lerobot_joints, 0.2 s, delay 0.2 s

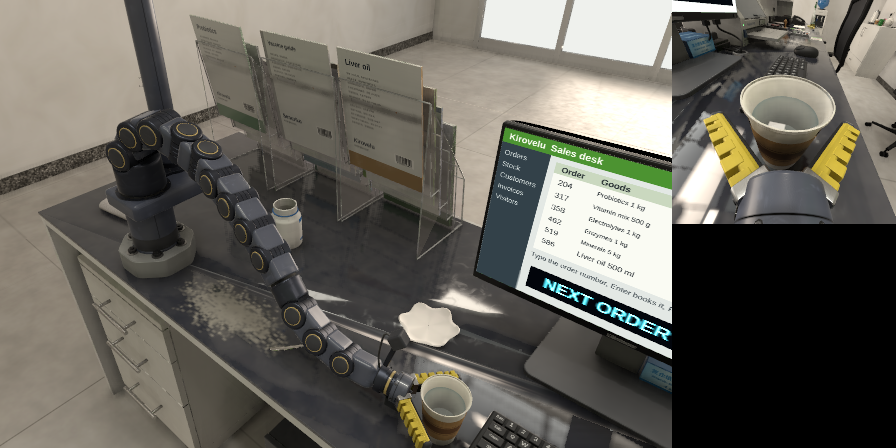R joints -14 37 10 5 157 13 24, 735 27 50, 98 17 -10, 17 -99 0, 88. Camera 907 -433 707, -54 63 -56, 76 65 0
{"j1.pos": -14.3, "j2.pos": 37.3, "j3.pos": 9.9, "j4.pos": 5.3, "j5.pos": 156.9, "j6.pos": 13.3, "j7.pos": 24.2, "grip.pos": 100}

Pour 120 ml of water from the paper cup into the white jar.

{"j1.pos": -8.3, "j2.pos": 37.4, "j3.pos": 6.1, "j4.pos": 4.9, "j5.pos": 158.3, "j6.pos": 12.7, "j7.pos": 20.8, "grip.pos": 100}
